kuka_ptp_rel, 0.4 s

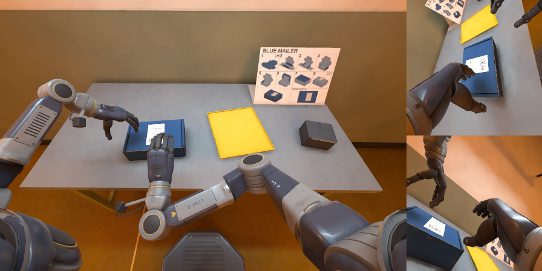R joints -20 48 -97 88 -45 -110 93, 406 146 187, 85 2 -53, 53 7 85, 70, tips 15 4 125, 21 89 126, 4 89 125, -13 90 121, -28 91 109. L joints 65 70 -75 78 92 -80 -51, 504 322 152, -7 8 -99, -50 86 10, 85, tips 15 3 125, 21 -96 125, 4 -98 126, -13 -97 121, -28 -97 106. Torso joints 603. Base. Head 0 53. Camera 107 2 656, 60 0 -80, 0 -100 0

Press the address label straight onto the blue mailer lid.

R: PTP_REL {A1 0.11, A2 0.09, A3 0.01, A4 0.23, A5 0.00, A6 -0.04, A7 -0.15}
L: PTP_REL {A1 -2.13, A2 7.18, A3 5.03, A4 -19.03, A5 5.46, A6 -7.74, A7 -14.39}
L: GRIP(84.7)
SET_torso({t1 -0.9})
